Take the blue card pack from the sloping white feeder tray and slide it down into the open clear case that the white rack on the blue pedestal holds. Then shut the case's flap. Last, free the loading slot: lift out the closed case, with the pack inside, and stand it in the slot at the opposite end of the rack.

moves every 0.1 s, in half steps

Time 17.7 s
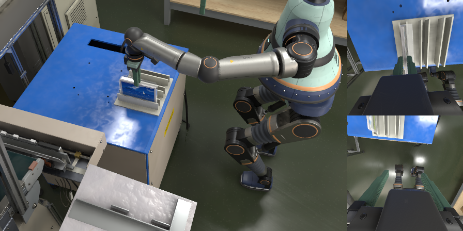C554 R537693516500600500527500596080e578663566 L476760479499600500527500596013e539703446

hold
hold
hold
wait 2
L502492500500500500487
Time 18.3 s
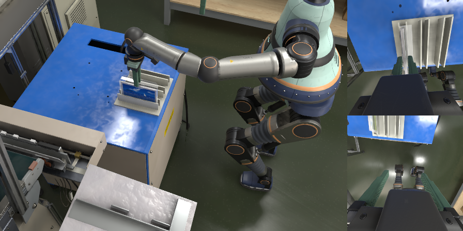C554 R537693516500600500527500596080e578663566 L476760480499600500527500596013e539703447

L502484498
L500480500
L500480502
L501486506494500503500
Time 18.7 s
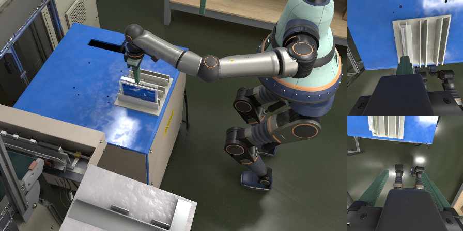C554 R537693516500600500527500596080e578663566 L476757480499600500527500596000e539701446

L503492510488500503500
L506496518480500506500
L506498524474500506500
L509502527471500509500
